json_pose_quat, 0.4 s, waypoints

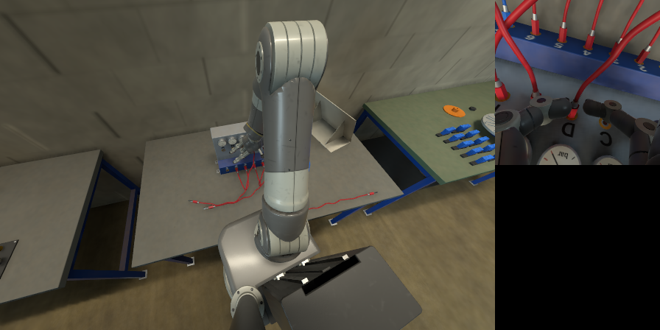R 538 -141 963, 34 -13 -93, 1 99 -14, 14, tips 0 -20 157, 30 125 157, 0 17 160, -30 120 161. Base. Head -24 56. Camera 4 128 1697, 51 -22 -83, -40 -91 0
{"arm": {"position": [0.538, -0.141, 0.963], "rotation": [0.173, -0.009, 0.983, -0.069], "gripper": 0.014, "thumb": [0.000, -0.020, 0.157], "index": [0.030, 0.125, 0.157], "middle": [0.000, 0.017, 0.160], "ring": [-0.030, 0.120, 0.161]}, "base": [0.000, 0.000, 0.000], "head": [-0.416, 0.986]}

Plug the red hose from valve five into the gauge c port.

{"arm": {"position": [0.531, -0.134, 0.980], "rotation": [0.170, -0.007, 0.983, -0.069], "gripper": 0.015, "thumb": [0.000, -0.020, 0.158], "ring": [-0.030, 0.125, 0.157]}}
